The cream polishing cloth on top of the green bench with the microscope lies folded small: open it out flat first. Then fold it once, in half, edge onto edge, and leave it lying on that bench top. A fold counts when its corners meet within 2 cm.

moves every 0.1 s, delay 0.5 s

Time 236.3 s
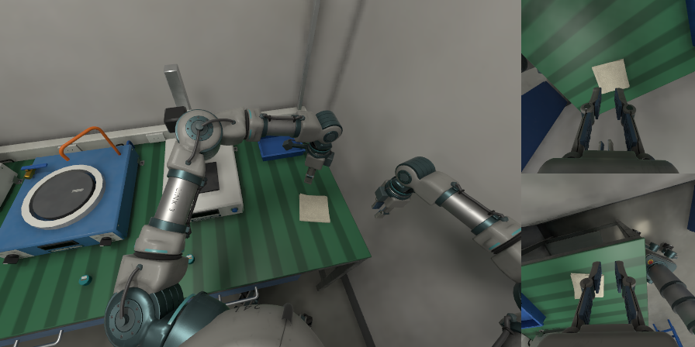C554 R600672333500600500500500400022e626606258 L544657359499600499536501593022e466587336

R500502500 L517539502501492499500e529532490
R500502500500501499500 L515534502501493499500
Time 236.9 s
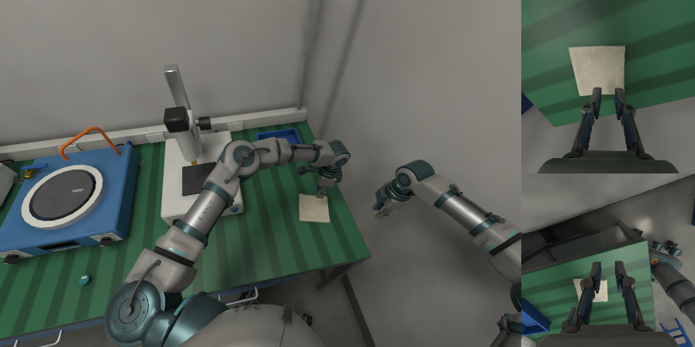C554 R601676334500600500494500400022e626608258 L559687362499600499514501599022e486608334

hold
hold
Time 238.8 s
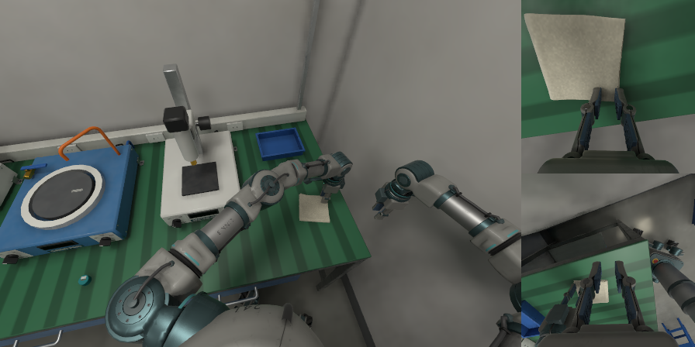C554 R601676334500600500493500400022e626608258 L566704366499600499508501600022e500626325

L497502498
hold
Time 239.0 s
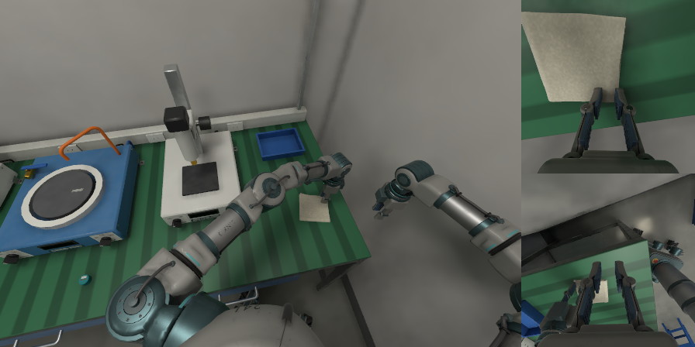C554 R601676334500600500493500400022e626608259 L567704367500600500508500600022e502628324

hold
L498500498500500500490
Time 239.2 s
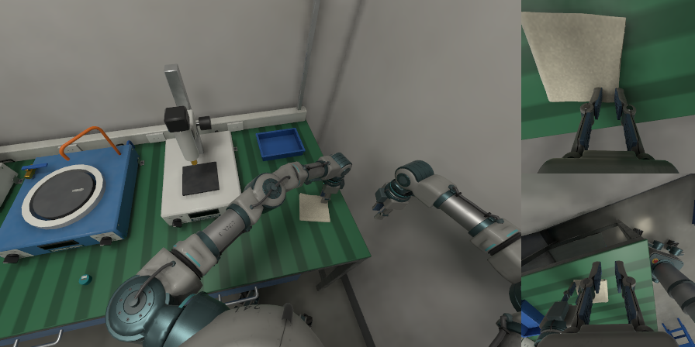C554 R602676334500600500493500400022e626608259 L567705367500600500508500600022e502628324

L498499498500500500490
L497499498500500500490
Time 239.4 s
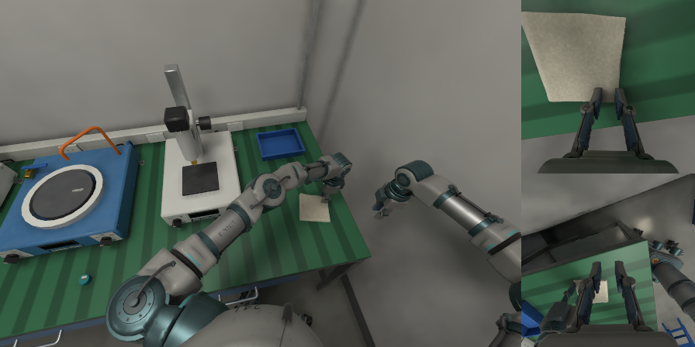C554 R602676334500600500493500400022e626608259 L567704367500600500508500600022e502628324

L497499498500500500494
L497499498500500500495
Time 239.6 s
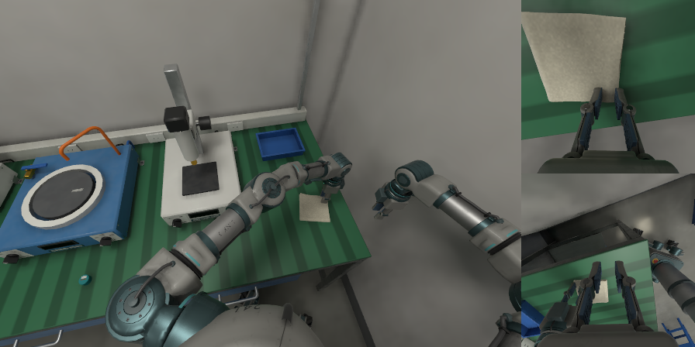C554 R601676334500600500493500400022e626608259 L567704367500600500508500600022e502628324

hold
hold
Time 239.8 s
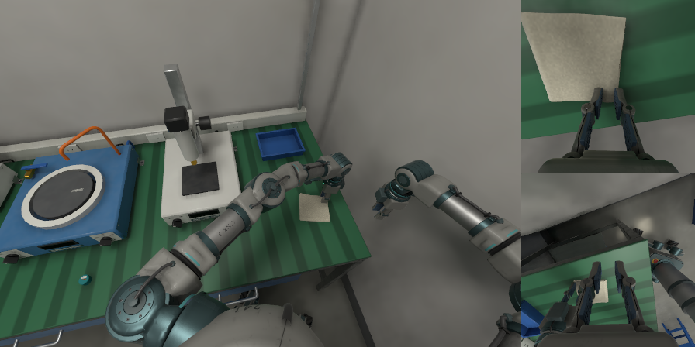C554 R601676334500600500493500400022e626608259 L567704367500600500508500600015e502628324

hold
L496492496
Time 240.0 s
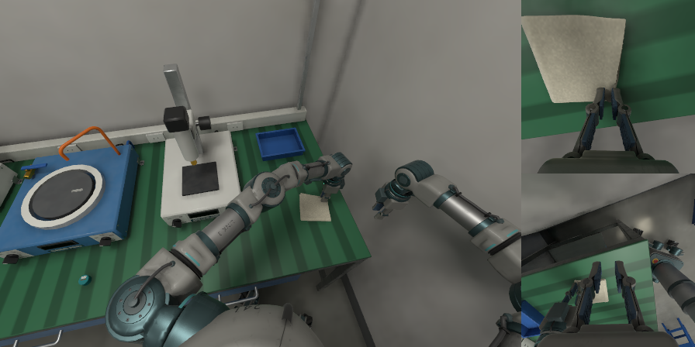C554 R601676334500600500493500400022e626608258 L566704367500600500508500600008e501627324

L494485495
L493482496
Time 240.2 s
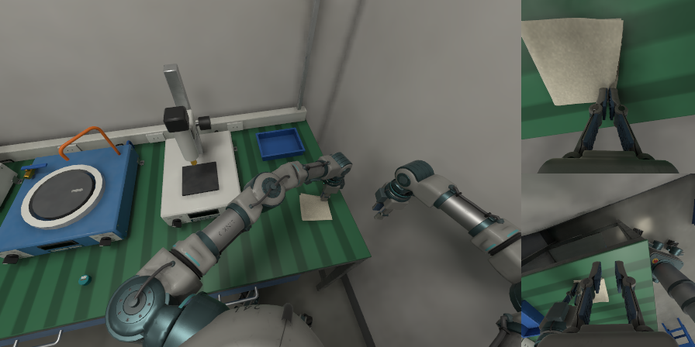C554 R601676334500600500493500400022e626608259 L567704367500600500508500600003e502627324

L494483495e496487504
L496489496
L497495498
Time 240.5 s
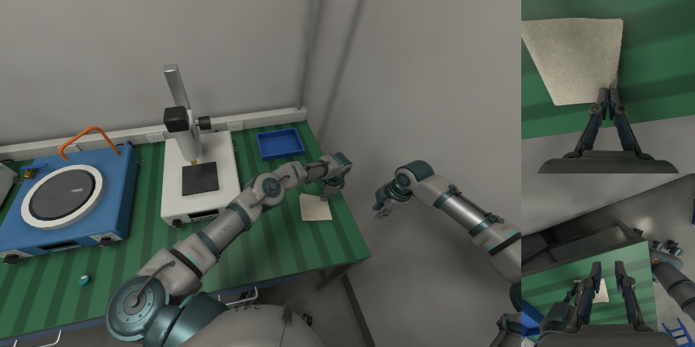C554 R601676334500600500493500400022e626608258 L566704367500600500508500600003e502627324

hold
hold
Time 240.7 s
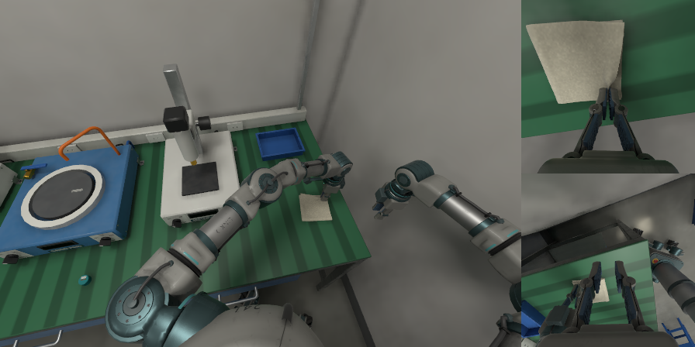C554 R601676334500600500493500400022e626608258 L566702366500600500508500600003e499624326

hold
hold
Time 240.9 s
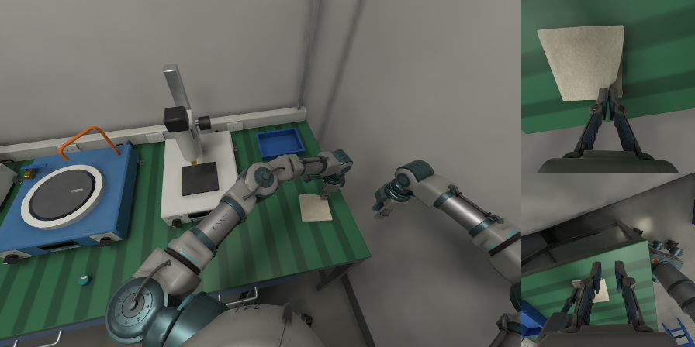C554 R601676334500600500493500400022e626608258 L565698365500600500508500600003e497620328

hold
hold
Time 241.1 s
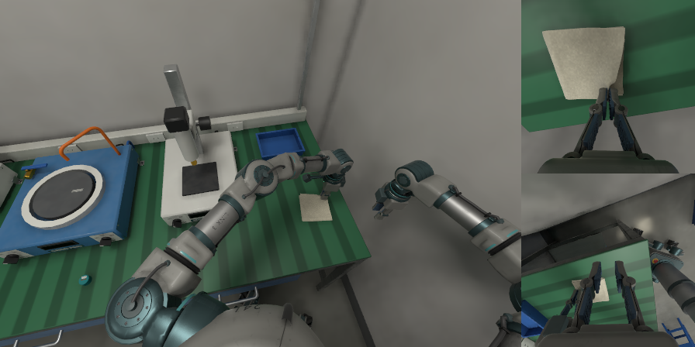C554 R601676334500600500493500400022e626608258 L565698365500600500508500600003e497619328

hold
R497498501 L493493494503512498500
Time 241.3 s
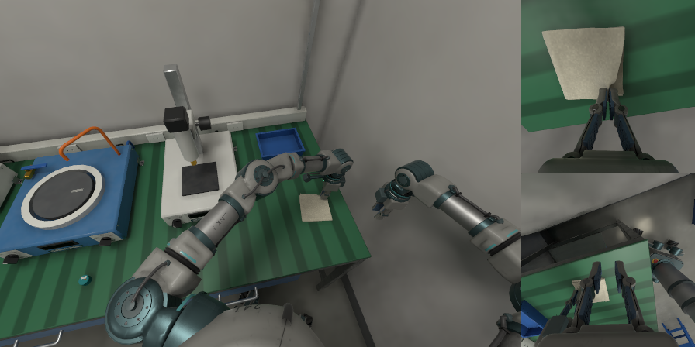C554 R601676334500600500493500400022e626608258 L565698365500600500508500600003e497620328

R494498504 L488488490506524495500
R491498505 L485486488508531494500
R491498506500499500500 L483487487509535495500e470477513
R492499506 L483490486510536497500e474479509
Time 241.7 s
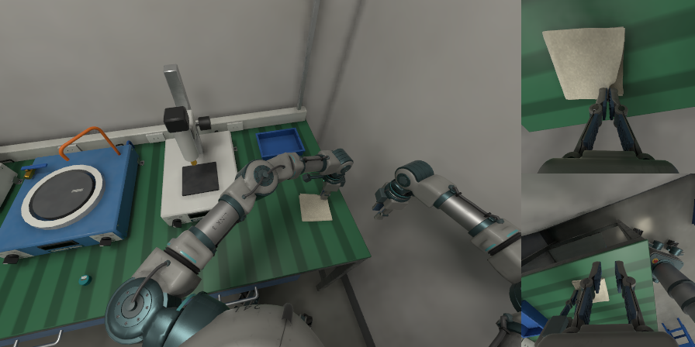C554 R601676334500600500493500400022e626608258 L565698365500600500508500600003e497620328

R492500506 L483494485510536498500e478485507
R492501506 L481498481512538499500e478487506
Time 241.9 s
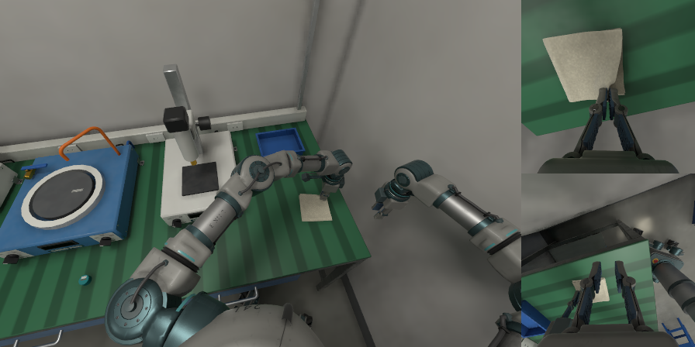C554 R601676334500600500493500400022e626608259 L563696363502600503520497598003e493617330

R492504507501499499500 L479502478513539500500e480486504
R492507507 L478505478514539501500e480491504
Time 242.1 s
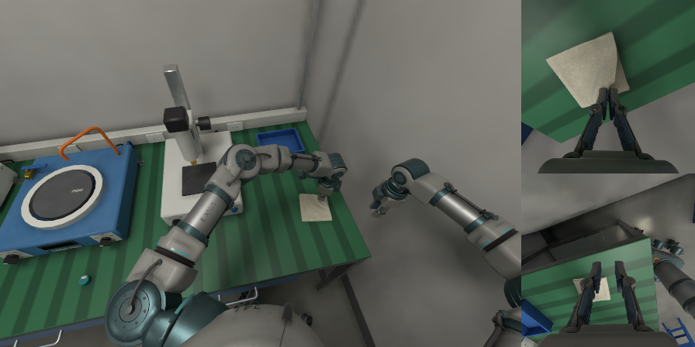C554 R599676336500600500493500400022e625608260 L561694361507599508543489590003e486611334

R491509507500499500500 L479505480514535502500e479502506
R489510509 L485504485510524502500
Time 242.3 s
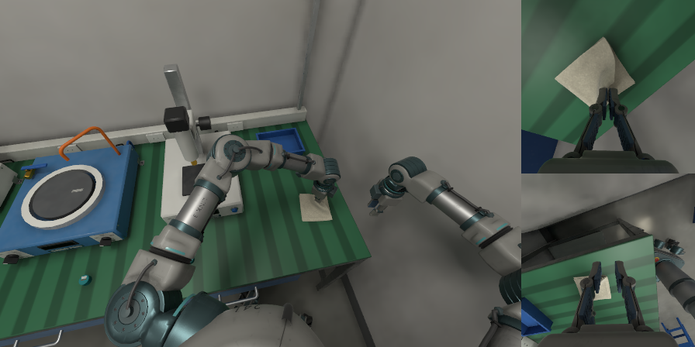C554 R598676337500600500494500400022e624609262 L557692358512598514566481573003e480606336

R488510511500499500500 L491502491506514501500
R484512515501498500500 L495501495502506501500
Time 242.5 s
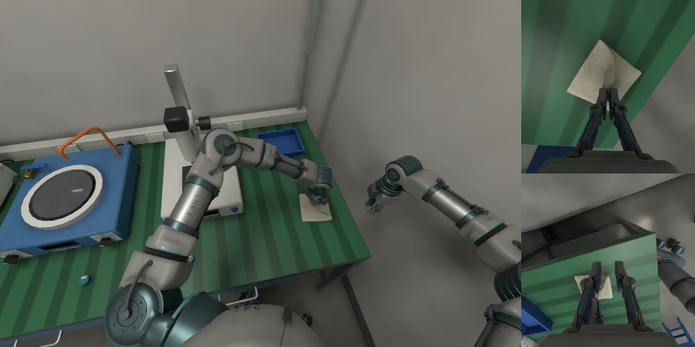C554 R596677339500600500494500400022e623609263 L553692354517597519584475549003e474602338

R479513519501498500500
R475514523500498499500
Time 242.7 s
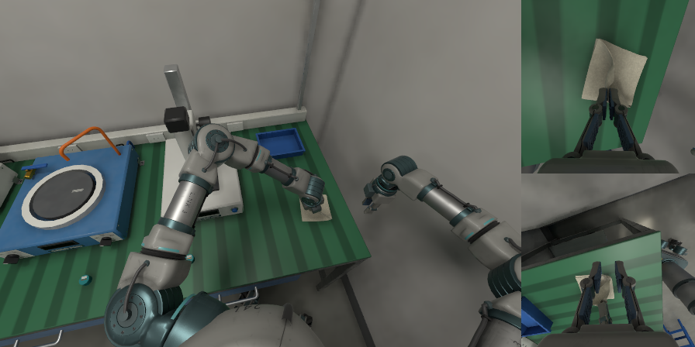C554 R595679341500600500495500400022e622610265 L549694349523594524594472520003e470599339

R472516526500497499500 L499498500500500500500
R471516527501497500500
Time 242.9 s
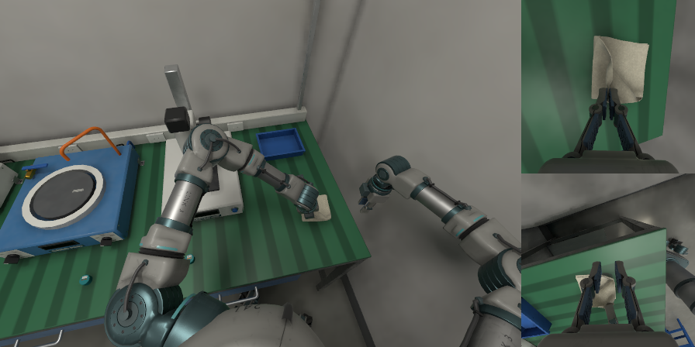C554 R593682343500600500495500400022e620612268 L547695346525593527596473503003e467600340

R471515526501498500500e461514525
R475513522501498500500e462512522
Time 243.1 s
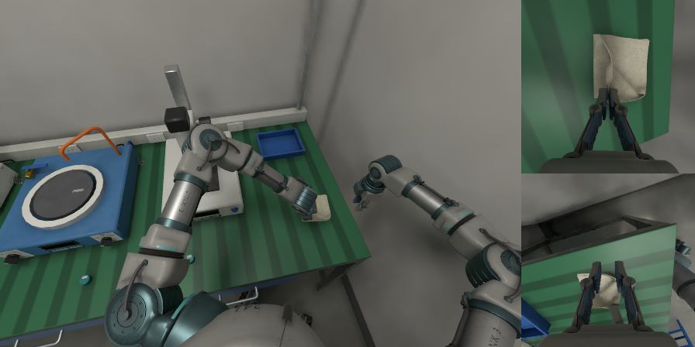C554 R589685347500600500497500400022e617614271 L546695346526593527596474499003e466600340

R480509518501498500500
R489504510
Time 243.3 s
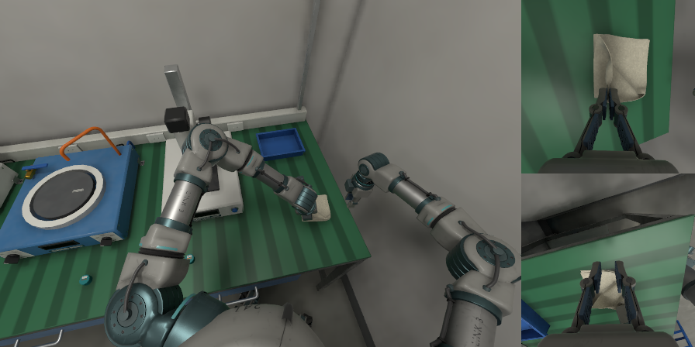C554 R584689352500600499499499400022e611616277 L546695346525593527597474499003e466600340

hold
hold
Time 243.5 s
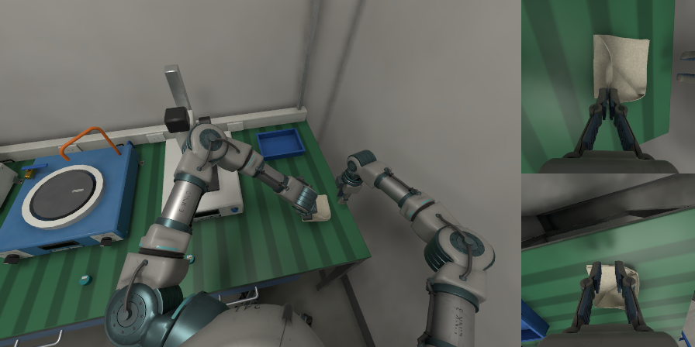C554 R578693358500600499501499400022e603620282 L546695346525593527597474499003e466600339

hold
hold
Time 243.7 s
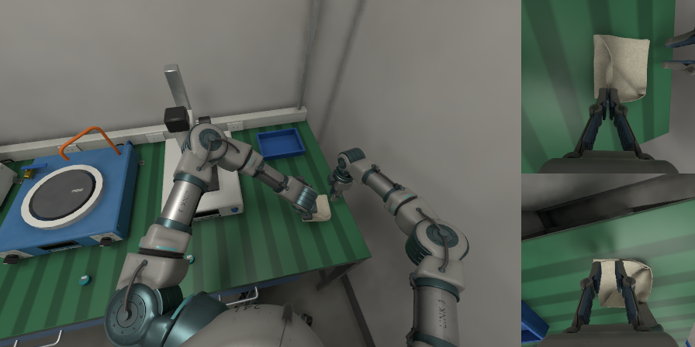C554 R573696363500600499502499400022e595622287 L546695346525593527597474499003e466600339

L500499499
R501498498 L501499500
